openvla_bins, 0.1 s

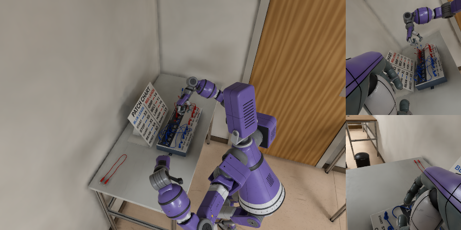R 87 -5 1701, 23 91 33, -87 34 -35, 10, tips 17 29 107, 18 65 107, 6 43 75, -10 41 66. L -33 261 1223, 1 49 87, -1 87 -49, 11, tips 17 -29 107, 18 -65 108, 7 -44 74, -10 -40 66. Base. Camera 1466, -1 -71 -70

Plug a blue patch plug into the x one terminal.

128 128 128 128 128 128 28 128 128 128 128 128 128 128 128 128 128 128 128 128 128 128 128 128 128 29 128 128 128 128 128 128 128 128 128 128 128 128 143 134 128
